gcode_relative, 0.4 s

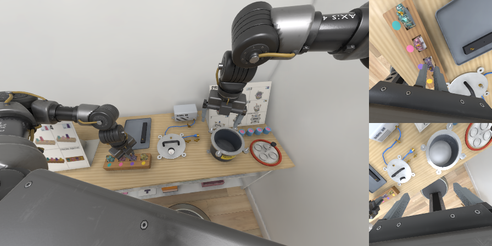R 456 -34 1134, 0 0 -100, 0 -100 0, 110. L 339 375 873, 5 2 -100, 93 -36 4, 17. Base. Camera 125 19 1490, 62 16 -77, 25 -97 0

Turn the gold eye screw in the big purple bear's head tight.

T2 G91 G1 X-0.3 Y0.0 Z-0.1 A-2.5 B0.1 C50.7 S16.9
